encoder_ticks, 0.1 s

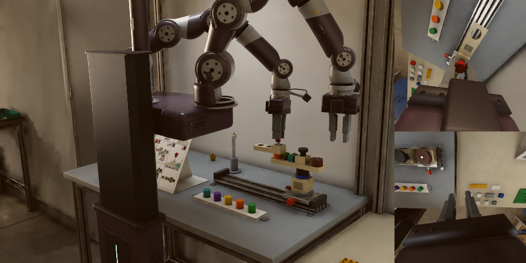R joints 58 16 31 102 0 31 109, 250 -490 282, 0 0 -100, 22 -98 0, 25. L joints -53 53 12 69 11 49 151, 330 -227 229, -15 -5 -99, 95 26 -15, 26. Torso joints 909. Base. Camera -913 -1080 623, 69 69 -24, 70 -71 -3
2705,2228,2400,3205,2051,2405,3293,25,1443,2650,2186,2833,2174,2609,3769,26,909,0,0,2048

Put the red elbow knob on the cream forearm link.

2705,2228,2399,3204,2051,2406,3293,25,1442,2659,2185,2826,2174,2612,3771,17,909,0,0,2048
